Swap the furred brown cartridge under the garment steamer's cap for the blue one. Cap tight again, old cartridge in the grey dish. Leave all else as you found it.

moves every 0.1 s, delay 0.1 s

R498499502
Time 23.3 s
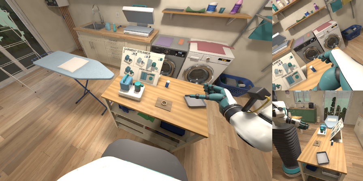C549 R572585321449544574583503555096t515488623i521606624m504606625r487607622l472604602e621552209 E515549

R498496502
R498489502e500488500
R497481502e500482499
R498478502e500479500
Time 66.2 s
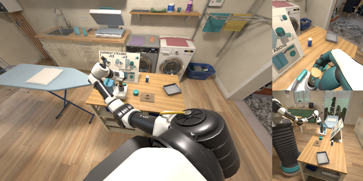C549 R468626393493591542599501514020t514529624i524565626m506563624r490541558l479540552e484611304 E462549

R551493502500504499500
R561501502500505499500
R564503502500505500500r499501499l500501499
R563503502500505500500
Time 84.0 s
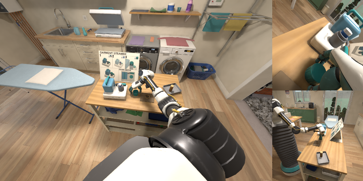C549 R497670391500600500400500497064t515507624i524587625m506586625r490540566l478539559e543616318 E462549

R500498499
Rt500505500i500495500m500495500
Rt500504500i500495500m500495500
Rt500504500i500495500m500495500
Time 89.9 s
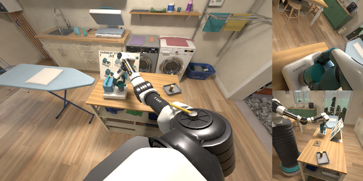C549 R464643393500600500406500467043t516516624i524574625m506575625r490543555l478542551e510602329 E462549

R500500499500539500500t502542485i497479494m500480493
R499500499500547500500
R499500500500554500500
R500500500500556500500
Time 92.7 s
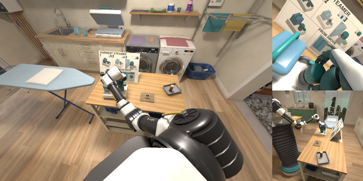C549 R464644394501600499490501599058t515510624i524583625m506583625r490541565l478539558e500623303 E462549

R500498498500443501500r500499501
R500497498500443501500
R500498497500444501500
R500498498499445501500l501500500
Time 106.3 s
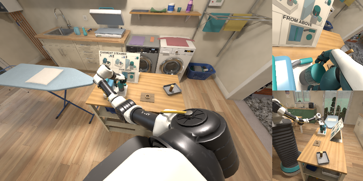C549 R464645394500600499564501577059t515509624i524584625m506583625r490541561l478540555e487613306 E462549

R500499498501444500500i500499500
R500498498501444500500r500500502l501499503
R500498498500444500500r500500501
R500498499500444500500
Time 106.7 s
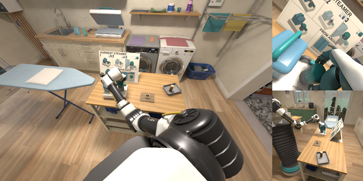C549 R464645393501600500487501599058t515510624i524583625m506583625r490540566l479539559e501623302 E462549

R500498499500444501500
R500498498500445501500
R500499498499444501500
R500498498499444501500
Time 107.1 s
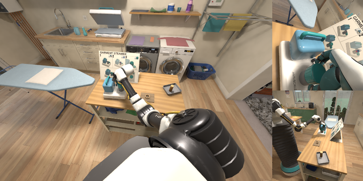C549 R463645393501600501419501558058t515510624i524583625m506583625r490540566l479539560e515621312 E462549

R501497499499444501500
R501497499499447501500
R500497499499454501500
R500497498499461500500
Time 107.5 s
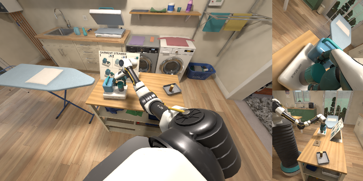C549 R464645393500600501401500486058t515510624i524583625m506583625r490540566l479539560e513608326 E462549

R500497498499467500500t500505500i500495500m500495500
R500497497500478500500
R501497498500490500500t500505500i500495500m500495500
R501498498t500504500i500495500m500495500
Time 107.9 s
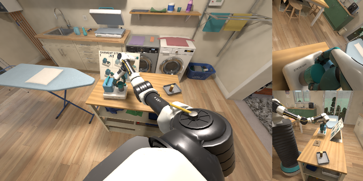C549 R464645393500600500411500454049t515514625i524578625m506578626r490540566l479539560e507597331 E462549

Rt500499500i500495500m500495500
Rt500508499m500496499
Rt502524495i499490498m500489496r500500498l500500498
R501498499500504500500t503539489i498483496m500483494r500500497l501500497
R500498499500516500500t504540487i498481495m500481493
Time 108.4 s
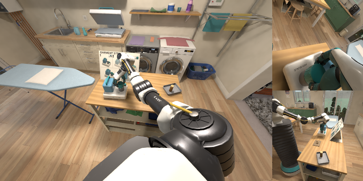C549 R464645393500600500411500454044t515516624i524575625m506576625r490540565l479539558e507597331 E462549

R500498498501528500500t504541486i498478495m499478493r500500497l501501497
R500498497501536500500r500500497
R499498498500542500500l500500498
R499498498500546500500i497479494r500501497l500500498
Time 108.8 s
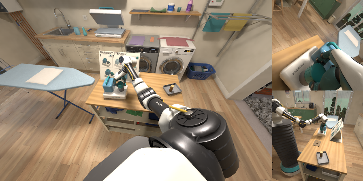C549 R464645393500600500400500495043t514518624i525575626m505576625r490540561l479540555e516612322 E462549

R499498498500547500500
R499498498500547500500r500501497l500501498
R499498498501548500500
R499499499501547499500
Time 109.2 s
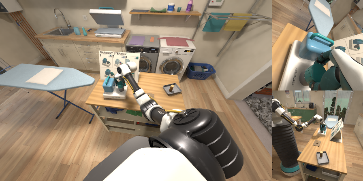C549 R464645393500600500420500560043t514518624i525575625m505576625r490541558l478540553e514622310 E462549

R499498499500547499500t506540485r500501499l500501499
R499498499500548499500
R499498499500548499500
R499498499500543499500t505540486i496478494r500501499l500501499
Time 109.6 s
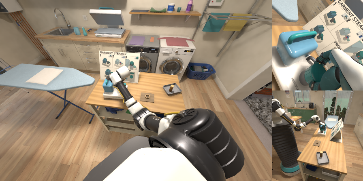C549 R464645393499600500478500597042t515518624i525575625m505576625r490542557l478541552e501624302 E462549

R499498498500535499500
R499498498500528499500
R500498498500523499500
R500498498500519499500
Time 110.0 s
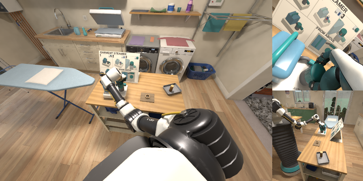C549 R464645393499600500526500597043t515518624i524575625m505576625r490543556l478542551e493620302 E462549

R500498498500516499500
R500498498499514500500
R500498498499513500500
R500498498500512500500
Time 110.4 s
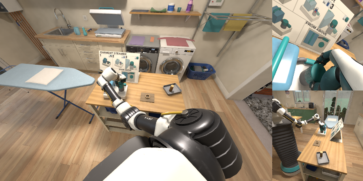C549 R464645393500600500547500588043t514518624i524575625m505576625r490543556l478542551e490617303 E462549

R500498498500511500500
R500498498500511500500
R500498498500510500500
R501498498500509500500
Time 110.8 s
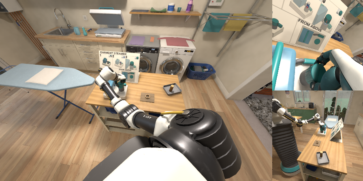C549 R464645394500600501560500580043t512518624i524575625m505576626r490543556l478542551e488614305 E462549

R501498498500507500500
R501498498499505499500t509540486m501478492
R500498498499504499500
R500498498500504500500
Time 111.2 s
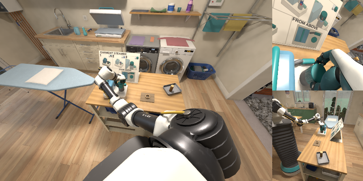C549 R464645394500600500566500575043t512518624i525575625m506576626r490543556l478542551e487612306 E462549

R500498498500504501500
R501498498500504500500t510541486
R501498498500504500500
R500498497500504500500t512541486
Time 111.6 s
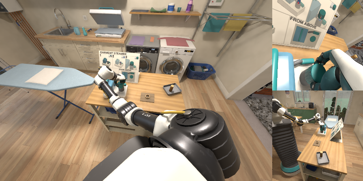C549 R464645394500600500570500572043t511518624i525575625m507576626r490543556l478542551e486612307 E462549

R500498498500504500500
R500498498500505500500
R500498497500505500500t514541485
R500498498500499500500
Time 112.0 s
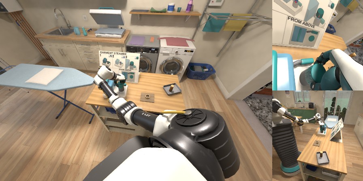C549 R464645394500600501573500569043t510518624i525575625m508576626r490543556l478542551e486611307 E462549

hold
Rt515541485
R500498499500501500500
hold
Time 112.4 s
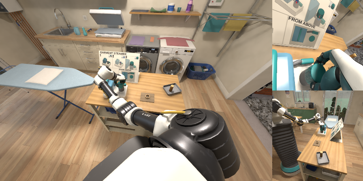C549 R464645394500600500570500571043t512517624i525575625m507576625r490543556l478542551e486612307 E462549

Rt509524495i497487498m499487497
R499498499500500500500t501502500i500499500m500499500
R499498498500499500500t500498500i500502500m500502500
R500498498500498500500t500497500i500504500m500504500
R500492498t501499500i500501500m500501500
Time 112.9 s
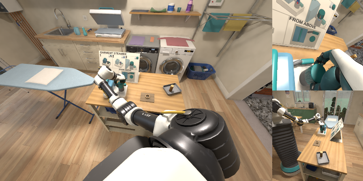C549 R464645394500600500569500572048t511515624i525577626m507578626r490543556l478542551e486612307 E462549

R500479498500501500500t501498500i500502500m500502500
R503469497503500500500t502488500i500512500m500512500r500498503l500499501
R510468492508492501500t502489500i499511500m499509500r500498506l501497503
R518473487512484501500t502493500r500498506l501498506
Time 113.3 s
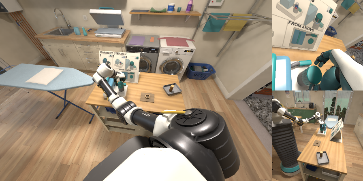C549 R465636393500600503568498574064t513507624i525585626m507587626r490541558l478541551e487614305 E462549

R524478484515479501500t501499500r500500503l501499504
R526482483517477501500t501501500r500500502
R526484484518476501500r500500502l500500502
R524485486516478501500
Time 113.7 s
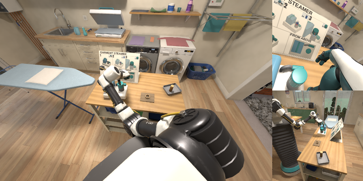C549 R474628388494597525542480588069t514504624i524589626m506589626r490540563l479540556e500628291 E462549

R519487488513482500500r500500502
R512491491509488500500r500500502l500500502
R505495495505494500500
hold
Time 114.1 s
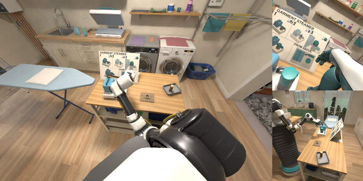C549 R481623384486591538521465591069t515504624i524589626m506589626r490540565l478540559e511634284 E462549

hold
hold
hold
hold
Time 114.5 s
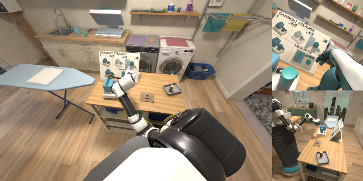C549 R481623384486591539521464591069t515504624i524589626m506589626r490540566l478540559e511634284 E462549

hold
hold
hold
hold
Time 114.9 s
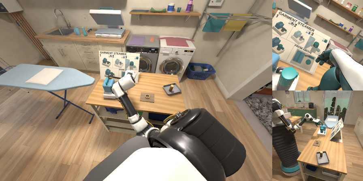C549 R481623384486591539521464591069t515504624i524589626m506589626r490540566l478540559e511634284 E462549

hold
hold
hold
hold
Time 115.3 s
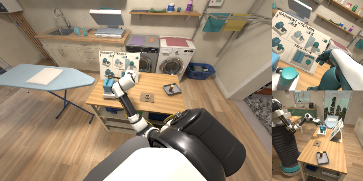C549 R481623384486591539521464591069t515504624i524589626m506589626r490540566l478540559e511634284 E462549

done
